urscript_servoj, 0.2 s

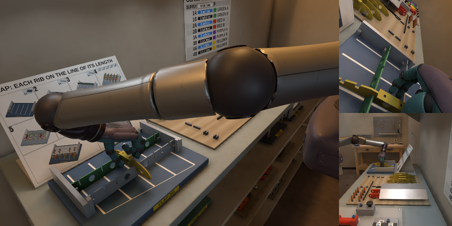R joints -64 87 -67 40 35 104 120, 512 332 64, -8 -10 -99, -10 -99 11, 31, tips 15 24 124, 24 70 126, 6 69 125, -10 39 64, -21 39 59. Torso joints 760. Base. Camera 76 590 444, 63 -62 -46, -72 -69 -7
servoj([-1.1084, 1.5155, -1.1616, 0.6994, 0.6091, 1.8149, 2.1012])
rq_move(174)
set_thumb([0.015, 0.024, 0.124])
set_index([0.024, 0.070, 0.126])
set_middle([0.006, 0.069, 0.125])
set_ring([-0.010, 0.039, 0.064])
set_little([-0.021, 0.039, 0.059])
set_torso([0.760])
set_base([0.000, 0.000, 0.0000])

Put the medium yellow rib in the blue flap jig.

servoj([-1.1098, 1.4964, -1.1663, 0.7016, 0.5991, 1.8296, 2.0919])
set_thumb([0.015, 0.023, 0.124])
set_index([0.023, 0.070, 0.126])
set_middle([0.006, 0.070, 0.125])
set_ring([-0.010, 0.040, 0.066])
set_little([-0.021, 0.039, 0.060])
set_base([0.000, 0.000, 0.0004])
